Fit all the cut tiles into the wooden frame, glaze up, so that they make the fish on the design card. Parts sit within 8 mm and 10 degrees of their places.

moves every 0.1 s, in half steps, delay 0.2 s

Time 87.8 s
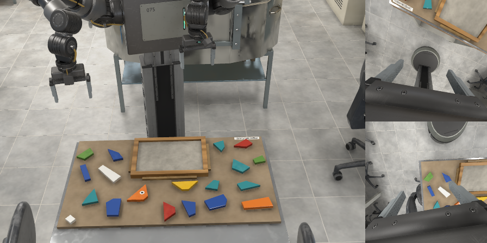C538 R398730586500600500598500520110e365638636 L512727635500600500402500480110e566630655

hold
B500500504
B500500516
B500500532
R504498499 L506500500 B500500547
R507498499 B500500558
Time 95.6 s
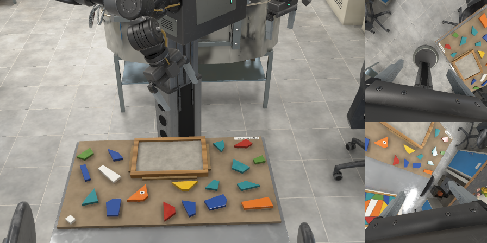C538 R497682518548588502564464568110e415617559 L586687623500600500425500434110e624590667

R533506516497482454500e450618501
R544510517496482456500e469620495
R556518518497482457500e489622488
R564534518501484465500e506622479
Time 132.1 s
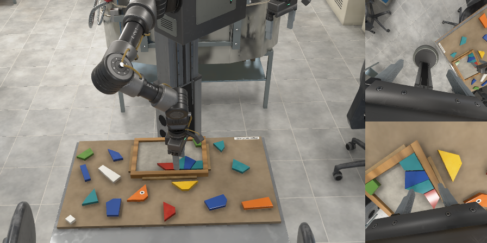C538 R495780553501600500466500406066e446673535 L586687623500600500425500434110e624590666

R636500506498604501500
R634502504498604501500
R633504503500602500500e622522515
R623508504500594500500
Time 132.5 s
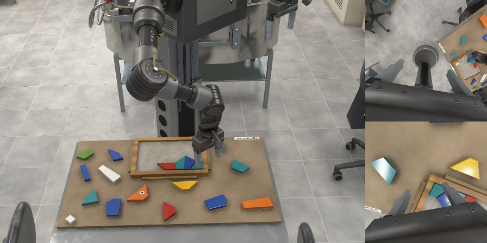C538 R522780553500600500414500450081e471677533 L587687623500600500425500434110e624590666

R609508503500582500500
R575508503500558500500
R547504502499538498500
R521502500499518498500
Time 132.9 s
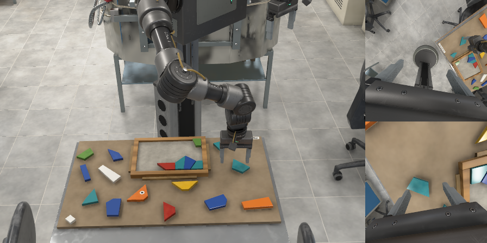C538 R545781554500600501400500508081e493682537 L587687623500600500425500434110e624590666

hold
hold
hold
hold
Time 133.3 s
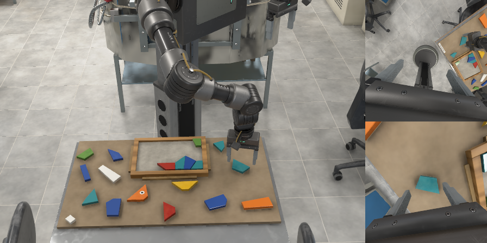C538 R549782554500600500402500520081e498684539 L586687623500600500425500434110e624590667

R500514500
R500526500
R498530501
R500524500
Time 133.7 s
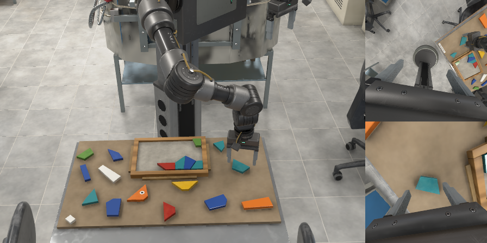C538 R550784554500600500402500520081e498685539 L587687623500600500425500434110e624590667

R500516500
R500506500500500500460
R500502500500500500460
R500500500500500500460
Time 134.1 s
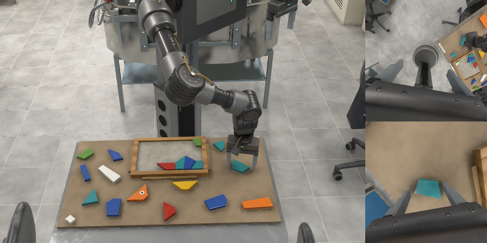C538 R550788554500600500402500520081e499687540 L586687623500600500425500434110e624590667

R500500500500500500460
R500500500500500500490
R500500500500500500490
R500496500500500500490
R500486500
